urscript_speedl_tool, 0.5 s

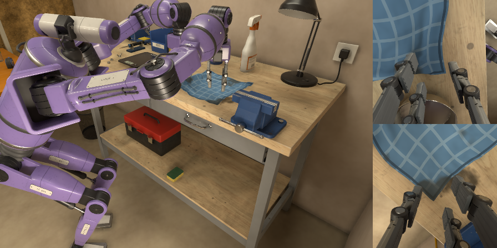R 121 411 927, 3 100 8, 99 -2 -12, 40. L -24 424 1075, -1 100 0, -67 0 -74, 44. Camera 1397, 0 55 84, 100 0 0

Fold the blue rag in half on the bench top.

speedl(in_tool([-0.002, -0.012, 0.011, 0.05, -0.04, -0.71]), a=5) # right
rq_move(176) # right
speedl(in_tool([0.000, 0.000, 0.000, 0.00, 0.00, 0.00]), a=5) # left
rq_move(167) # left
